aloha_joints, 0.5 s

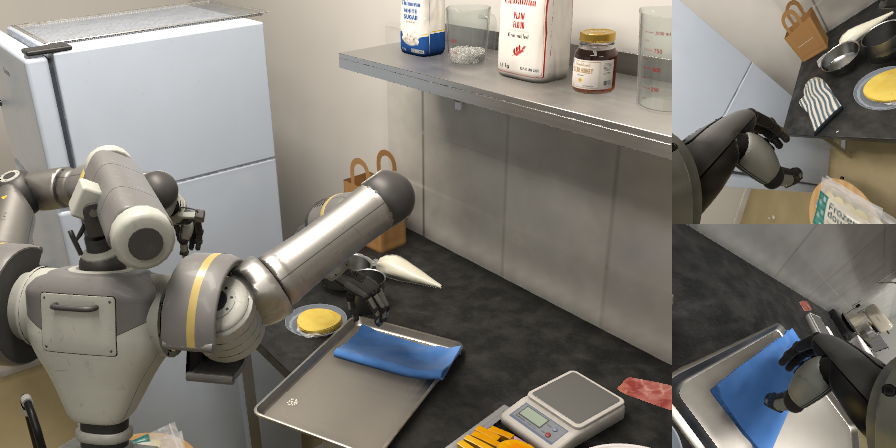R joints -41 137 38 109 84 -92 151, 557 -333 77, -6 -7 -100, -7 -99 8, 41, tips 13 13 105, 18 66 105, 3 66 106, -11 66 102, -23 67 92. L joints 121 30 -85 127 67 -101 92, 530 30 225, 3 8 -100, -100 0 -3, 37, tips 12 -15 104, 18 -64 105, 3 -64 105, -11 -65 103, -23 -66 92. Torso joints 195. Camera -757 -597 886, 89 22 -41, 21 -98 -5
[2.120, 0.522, -1.475, 2.221, 1.175, -1.762, 1.605, 0.45, 0.012, -0.015, 0.104, 0.018, -0.064, 0.105, 0.003, -0.064, 0.105, -0.011, -0.065, 0.103, -0.023, -0.066, 0.092, -0.716, 2.394, 0.660, 1.904, 1.467, -1.614, 2.633, 0.50, 0.013, 0.013, 0.105, 0.018, 0.066, 0.105, 0.003, 0.066, 0.106, -0.011, 0.066, 0.102, -0.023, 0.067, 0.092, 0.195]

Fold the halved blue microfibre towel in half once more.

[2.119, 0.523, -1.476, 2.222, 1.175, -1.761, 1.606, 0.46, 0.012, -0.015, 0.104, 0.018, -0.064, 0.105, 0.003, -0.064, 0.105, -0.011, -0.065, 0.103, -0.023, -0.065, 0.092, -0.822, 2.440, 0.714, 1.745, 1.649, -1.622, 2.757, 0.51, 0.013, 0.013, 0.105, 0.018, 0.066, 0.105, 0.003, 0.066, 0.106, -0.011, 0.065, 0.102, -0.023, 0.067, 0.092, 0.195]
